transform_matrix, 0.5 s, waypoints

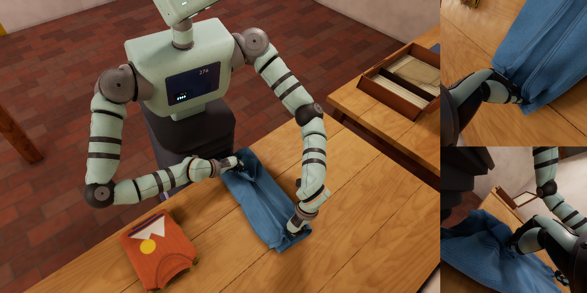R 299 67 820, 4 46 -88, 9 88 47, 0, tips 10 37 103, 17 34 102, 2 44 106. L 593 140 806, 14 46 -88, -11 89 45, 0, tips 14 -33 106, 23 -41 105, 4 -38 106. Base. Camera 802 -265 1713, -55 29 -78, 46 89 0
right matrix: -0.995 0.090 0.042 0.299 0.099 0.880 0.464 0.067 0.005 0.466 -0.885 0.820; gripper: 0.000; thumb: 0.010 0.037 0.103; index: 0.017 0.034 0.102; middle: 0.002 0.044 0.106
left matrix: -0.984 -0.111 0.140 0.593 -0.035 0.886 0.462 0.140 -0.176 0.450 -0.876 0.806; gripper: 0.000; thumb: 0.014 -0.033 0.106; index: 0.023 -0.041 0.105; middle: 0.004 -0.038 0.106
base: 0.000 0.000 0.000

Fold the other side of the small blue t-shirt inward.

right matrix: -0.995 0.090 0.044 0.299 0.100 0.880 0.465 0.067 0.004 0.467 -0.884 0.816; thumb: 0.017 0.065 0.087; index: 0.014 0.019 0.093; middle: 0.004 0.030 0.099
left matrix: -0.983 -0.114 0.141 0.593 -0.036 0.885 0.464 0.139 -0.178 0.451 -0.875 0.803; thumb: 0.015 -0.055 0.098; index: 0.016 -0.030 0.100; middle: 0.004 -0.032 0.101
base: 0.000 0.000 -0.001
